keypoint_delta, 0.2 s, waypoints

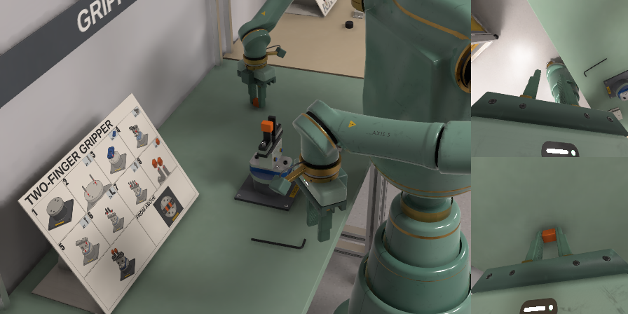R 5 1055 1761, 0 100 1, 69 0 -73, 24. L 100 829 940, -1 100 0, -35 0 94, 34. Base. Camera 1923, -3 58 81, 100 6 0

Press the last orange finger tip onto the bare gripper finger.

R500485498507501492493501507 L500500500 B500500500
